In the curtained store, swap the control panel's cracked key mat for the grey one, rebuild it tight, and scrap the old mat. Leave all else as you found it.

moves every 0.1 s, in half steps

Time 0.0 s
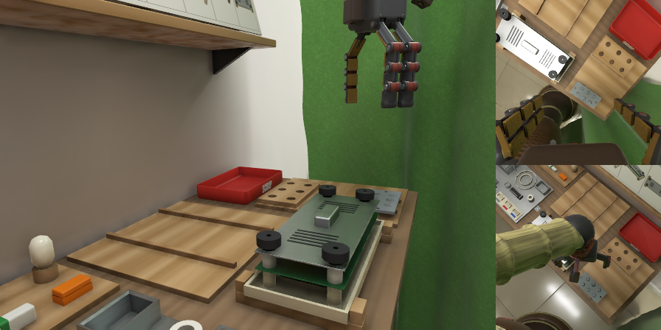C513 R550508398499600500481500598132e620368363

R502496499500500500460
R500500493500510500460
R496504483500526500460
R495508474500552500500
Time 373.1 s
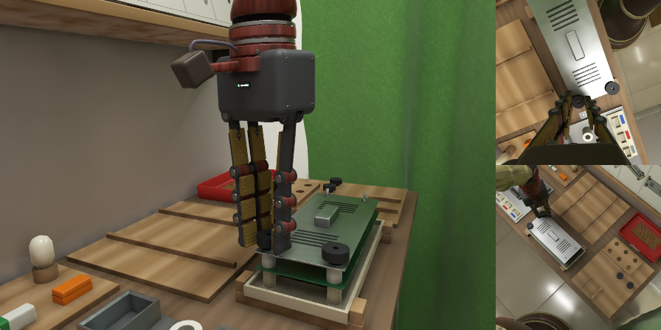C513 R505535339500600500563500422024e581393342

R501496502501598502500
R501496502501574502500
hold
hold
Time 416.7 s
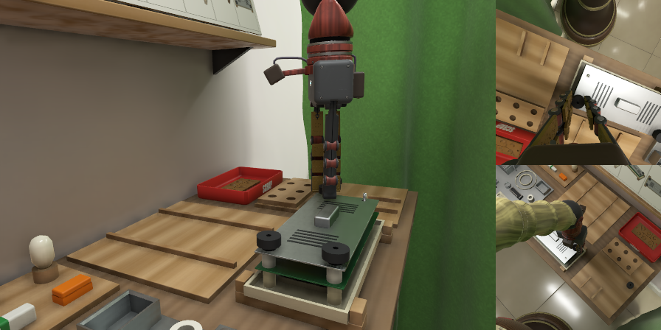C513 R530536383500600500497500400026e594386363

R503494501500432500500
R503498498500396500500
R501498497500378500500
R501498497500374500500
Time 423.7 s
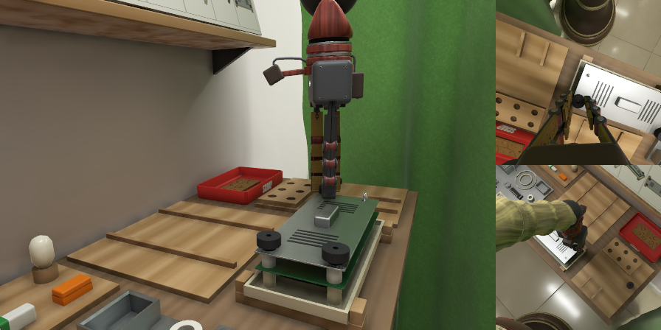C513 R529536383500600500493500400024e594386363

R502496499500500500500
hold
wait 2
R503496501500498500508
R503494501500494500500
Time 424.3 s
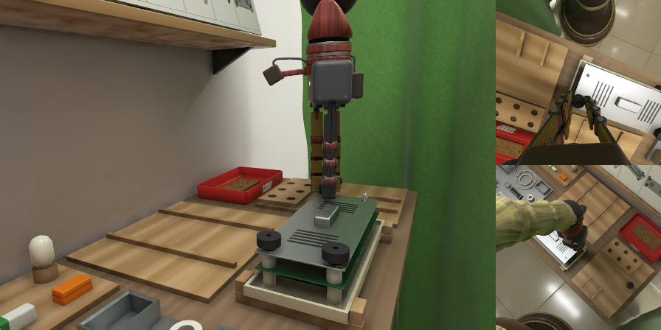C513 R529536383500600500493500400024e594386363

R504494500500486500500
R504494500500470500500
R504494500500434500500
R502496499500398500500
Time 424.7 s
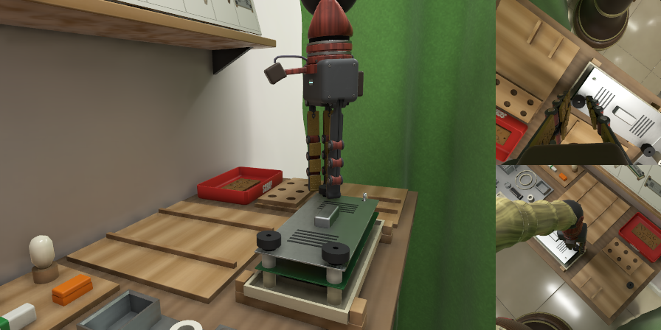C513 R530535383500600500526500404032e594386363

R501498497500378500500
R501498497498374501500
R503498498498372501500
R504496500498372501500
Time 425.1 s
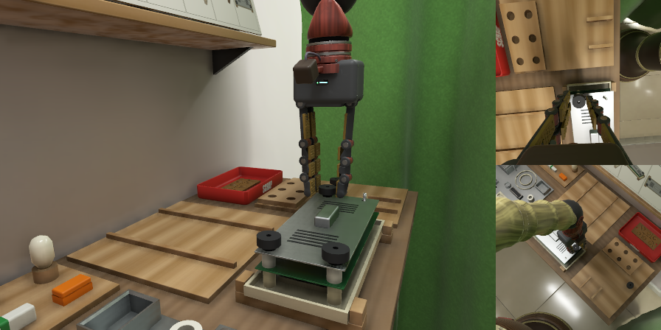C513 R530536383500600500592500461032e594386363

R504496500500374500500
R502496499500374500500
R502498499500374500500
R502498499500374500500
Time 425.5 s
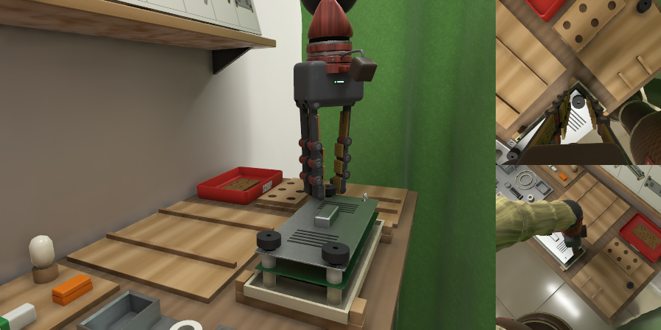C513 R530536383500600500588500547032e594386363

R503498498499374498500
R503496498499372498500
R502496499498372501500
R502496499498374501500
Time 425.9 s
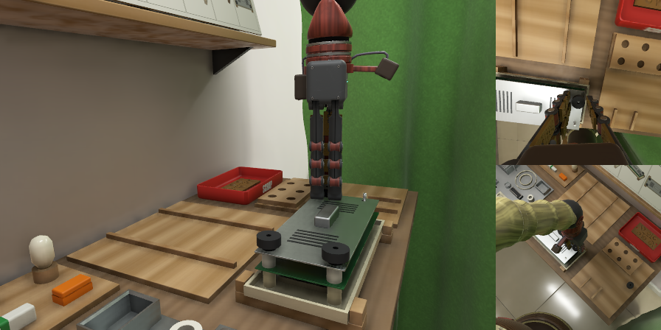C513 R530536383500600500518500598032e594386363

R502496499498374501500
R502496499500374500500
R502496499500374500500
R503498498500374500500
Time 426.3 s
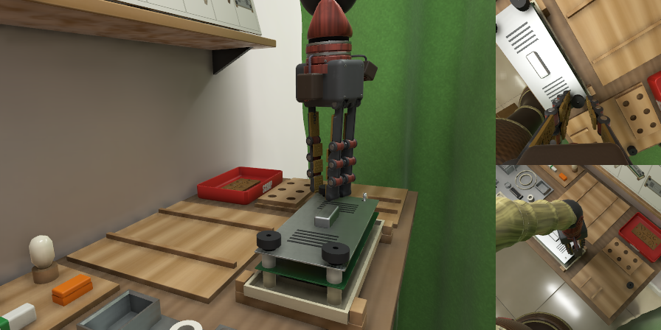C513 R530536383500600500434500576032e594386363

R503498498498374501500
R503496498498372501500
R502496499500372500500
R502496499500374500500
